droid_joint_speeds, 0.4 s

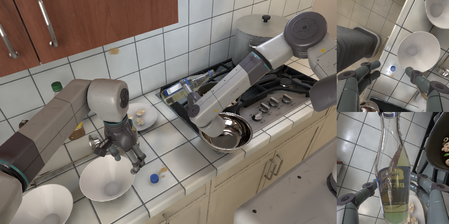R joints 121 15 -135 106 -158 87 106, 672 -150 1111, 97 -25 -5, -14 -38 -91, 57, tips 0 -36 145, 12 38 147, -12 38 147. L joints 133 54 -121 108 -68 86 70, 448 222 1145, -1 0 -100, 92 39 0, 51, tips 0 34 145, 12 -33 147, -12 -33 147. Torso joints 305. Camera -12 345 1724, 65 -38 -66, -54 -84 -5

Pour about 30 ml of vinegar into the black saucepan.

[0.13, -0.29, -0.08, 0.05, 0.14, -0.04, -0.48, 0.67, 0.000, 0.000, 0.000, 0.000, 0.000, 0.000, 0.000, 0.000, 0.000, 0.00, 0.00, 0.00, 0.00, 0.00, 0.00, 0.00, 0.60, 0.000, 0.000, 0.000, 0.000, 0.000, 0.000, 0.000, 0.000, 0.000, -0.001]
